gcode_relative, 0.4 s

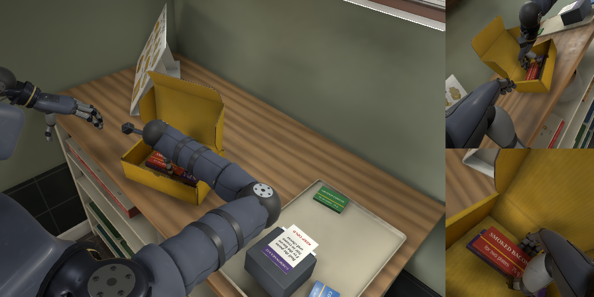R 565 -5 919, -1 0 -100, 100 8 0, 53, tips 17 15 124, 20 83 125, 4 82 125, -12 80 121, -27 79 109. L 449 248 1024, 12 -13 -98, -63 76 -18, 96, tips 15 24 116, 22 -118 116, 4 -119 118, -12 -119 114, -28 -114 95. Base. Camera -72 -450 1653, 69 31 -66, 44 -90 3

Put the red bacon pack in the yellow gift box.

T1 G91 G1 X-0.4 Y0.8 Z-3.9 A0.0 B0.0 C0.0 S38.3
T1 M100 (thumb) -0.8 0.1 0.9
